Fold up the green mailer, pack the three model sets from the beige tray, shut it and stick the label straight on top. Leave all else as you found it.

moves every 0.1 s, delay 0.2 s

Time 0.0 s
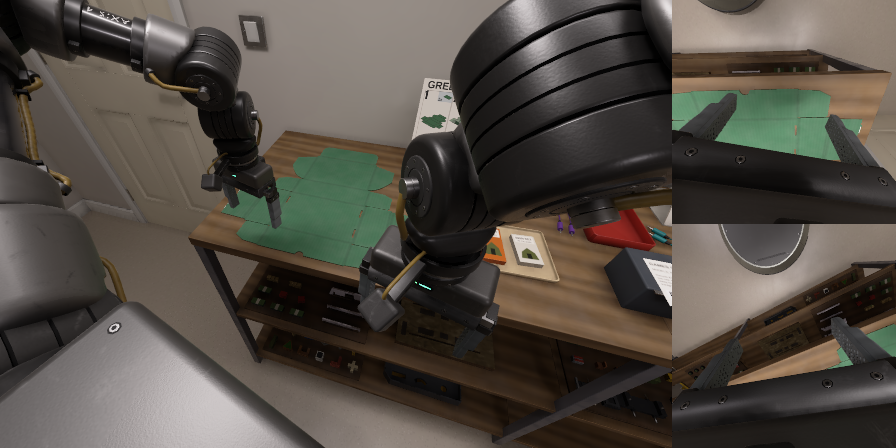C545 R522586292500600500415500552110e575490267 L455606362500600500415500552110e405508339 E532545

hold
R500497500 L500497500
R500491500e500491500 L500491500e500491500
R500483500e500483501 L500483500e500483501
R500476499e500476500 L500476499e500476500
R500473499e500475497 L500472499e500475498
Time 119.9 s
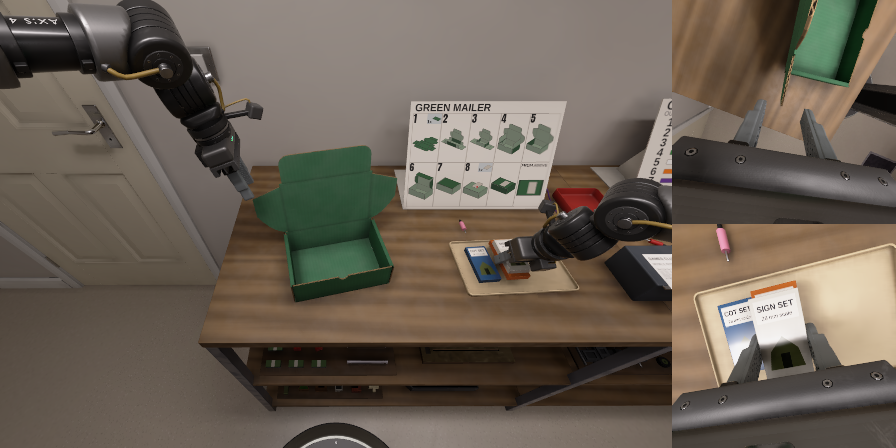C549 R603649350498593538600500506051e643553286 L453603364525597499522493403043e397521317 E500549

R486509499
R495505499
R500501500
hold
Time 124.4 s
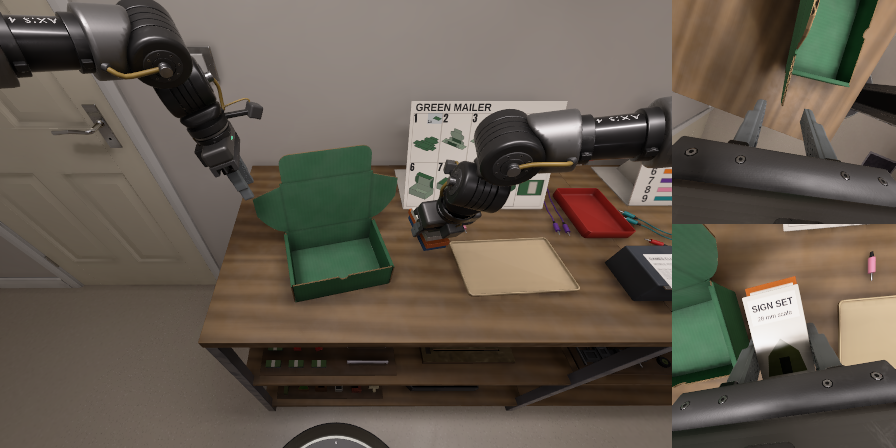C549 R548628356493593536598500520051e610538316 L453603364525597499522493403043e397521316 E500549

R441503495
R443504493
R442505493
R443505493
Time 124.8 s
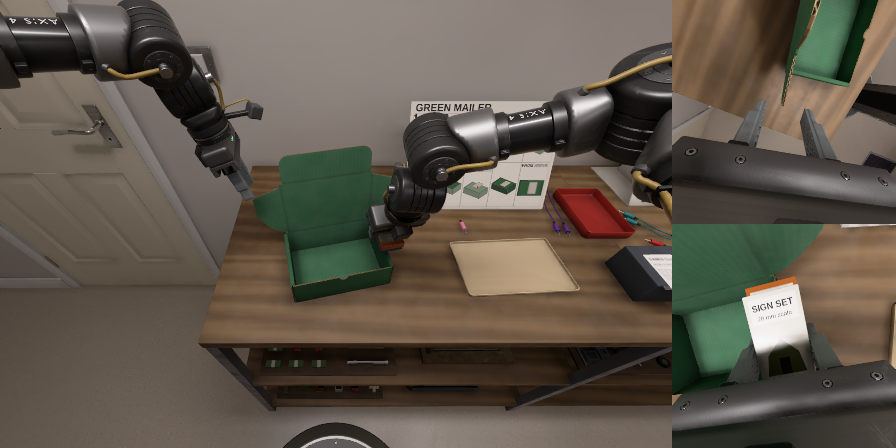C549 R524629355492593537598500522051e587538325 L453604364526597499522493403043e397521316 E500549

R455504494
R477502497
R494500499
hold
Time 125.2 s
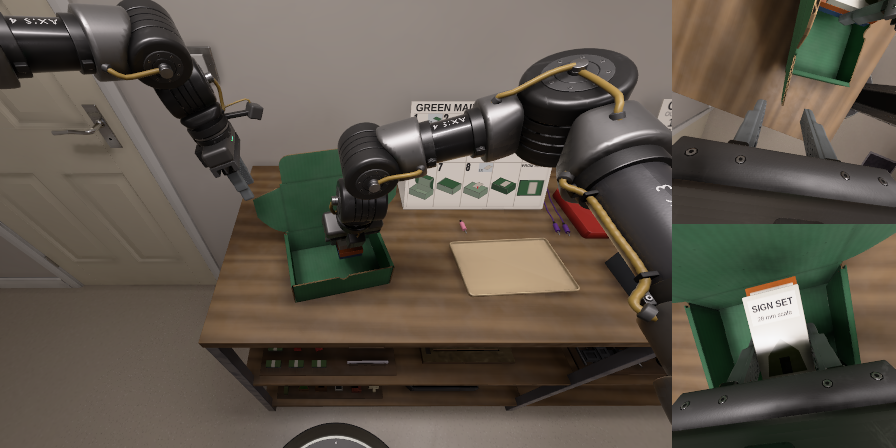C549 R503631352492593537598499522051e565541328 L453604364526597499522493403043e398521316 E500549

R502499500
hold
hold
hold
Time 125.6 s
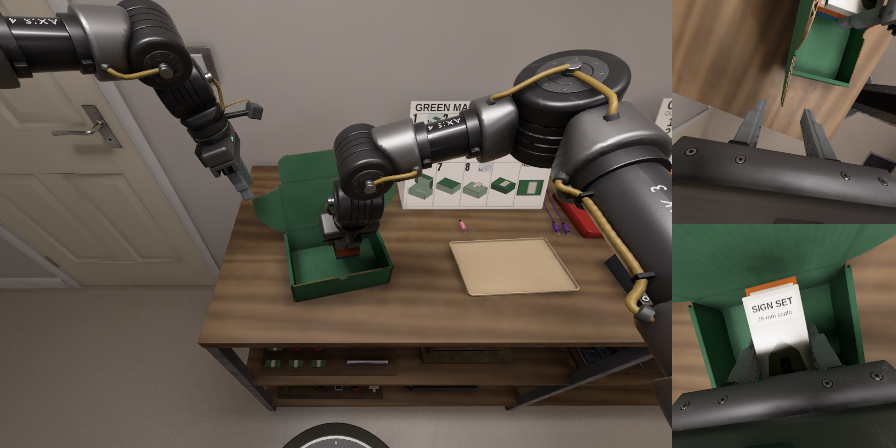C549 R503631352492593537598500522051e563541329 L453603364525597499522493403043e397521316 E500549

R500499501
hold
hold
hold
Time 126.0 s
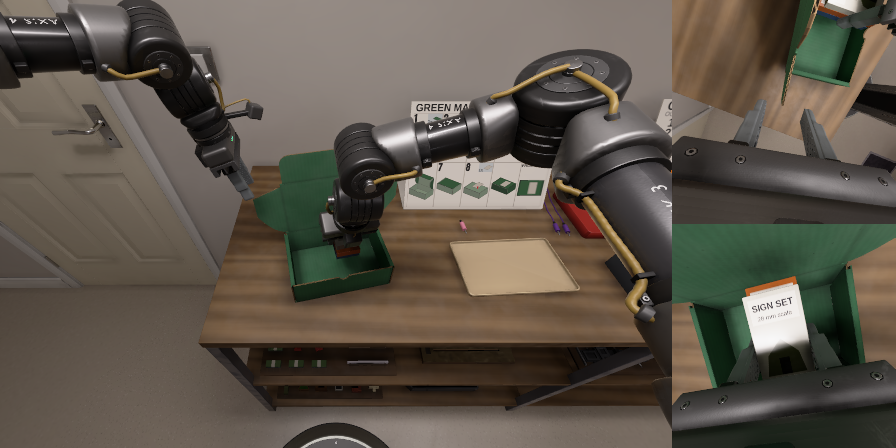C549 R503631353492593537598500522051e563541329 L453604364526597499522493403043e397521316 E500549

hold
R501515501e497509501
R502531502499501500500e496521502
R502539502e498529502
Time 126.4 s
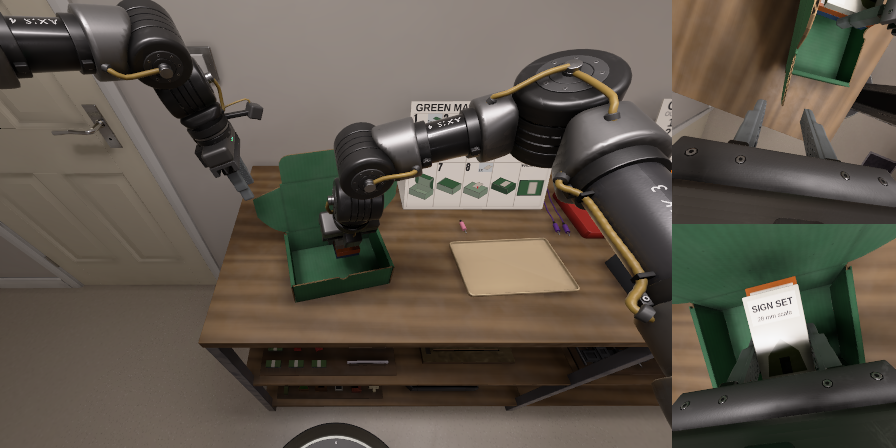C549 R503631353492593537598500522051e563541329 L453604364526597499522493403043e397521316 E500549

R501536501e498527502
R500531500e498523501
R500525499e498518500
R500520499
